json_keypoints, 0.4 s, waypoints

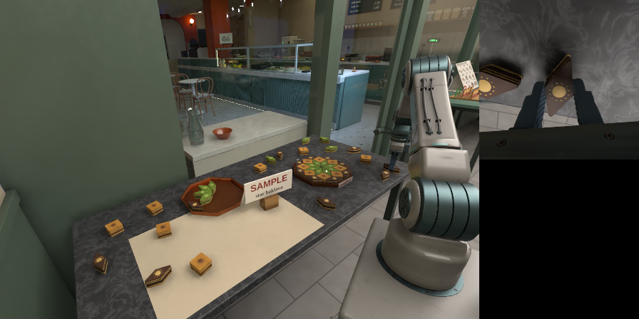R 178 -596 892, 0 0 -100, 2 -100 0, 30. Base. Camera 134 538 1415, 57 -70 -44, -79 -61 -6
{"arm": {"points": [177.6, -595.5, 1012.1, 177.3, -570.9, 892.0, 178.1, -620.8, 892.2]}, "base": [0.0, 0.0, 0.000]}

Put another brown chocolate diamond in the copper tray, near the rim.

{"arm": {"points": [189.6, -581.5, 1052.1, 189.6, -559.0, 932.1, 190.0, -604.9, 932.2]}}
